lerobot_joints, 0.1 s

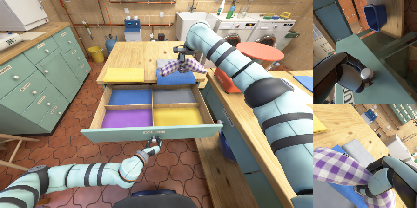R joints 95 41 -49 59 81 -89 61, 749 -169 937, 0 0 -100, 100 0 0, 14, tips 12 26 104, 18 52 105, 4 54 105. L joints 44 38 -77 120 -16 -61 19, 435 -7 699, 91 0 -42, 0 100 0, 7, tips 13 -31 103, 16 -51 104, 4 -50 103. Torso joints 140. Base. Head -3 34. Camera 222 -5 1242, 64 -4 -77, -5 -100 1
{"right_j1.pos": 94.5, "right_j2.pos": 40.8, "right_j3.pos": -49.4, "right_j4.pos": 59.0, "right_j5.pos": 81.1, "right_j6.pos": -89.3, "right_j7.pos": 61.2, "right_grip.pos": 17, "right_thumb_x.pos": 12.1, "right_thumb_y.pos": 26.4, "right_thumb_z.pos": 103.6, "right_index_x.pos": 18.2, "right_index_y.pos": 52.5, "right_index_z.pos": 104.6, "right_middle_x.pos": 3.6, "right_middle_y.pos": 53.7, "right_middle_z.pos": 104.8, "left_j1.pos": 44.2, "left_j2.pos": 37.6, "left_j3.pos": -77.0, "left_j4.pos": 120.3, "left_j5.pos": -16.2, "left_j6.pos": -60.8, "left_j7.pos": 18.9, "left_grip.pos": 8, "left_thumb_x.pos": 13.0, "left_thumb_y.pos": -31.0, "left_thumb_z.pos": 102.5, "left_index_x.pos": 16.2, "left_index_y.pos": -50.8, "left_index_z.pos": 103.9, "left_middle_x.pos": 3.8, "left_middle_y.pos": -50.0, "left_middle_z.pos": 102.6, "t1.pos": 139.7, "forward.pos": 0.0, "left.pos": 0.0, "turn_left.pos": 0.0, "pan.pos": -3.0, "tilt.pos": 34.4}

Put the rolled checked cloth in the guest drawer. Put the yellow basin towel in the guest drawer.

{"right_j1.pos": 94.6, "right_j2.pos": 41.0, "right_j3.pos": -49.3, "right_j4.pos": 59.3, "right_j5.pos": 81.2, "right_j6.pos": -89.5, "right_j7.pos": 61.4, "right_grip.pos": 1, "right_thumb_x.pos": 13.7, "right_thumb_y.pos": 38.7, "right_thumb_z.pos": 99.6, "right_index_x.pos": 17.6, "right_index_y.pos": 44.4, "right_index_z.pos": 101.9, "right_middle_x.pos": 3.7, "right_middle_y.pos": 50.8, "right_middle_z.pos": 103.6, "left_j1.pos": 43.4, "left_j2.pos": 37.3, "left_j3.pos": -78.2, "left_j4.pos": 121.7, "left_j5.pos": -16.5, "left_j6.pos": -63.2, "left_j7.pos": 19.5, "left_grip.pos": 0, "left_thumb_x.pos": 17.4, "left_thumb_y.pos": -53.8, "left_thumb_z.pos": 91.5, "left_index_x.pos": 16.7, "left_index_y.pos": -34.0, "left_index_z.pos": 96.2, "left_middle_x.pos": 4.1, "left_middle_y.pos": -45.0, "left_middle_z.pos": 100.7, "t1.pos": 139.4, "forward.pos": -0.2, "left.pos": -0.1, "turn_left.pos": 0.0, "pan.pos": -3.0, "tilt.pos": 34.5}
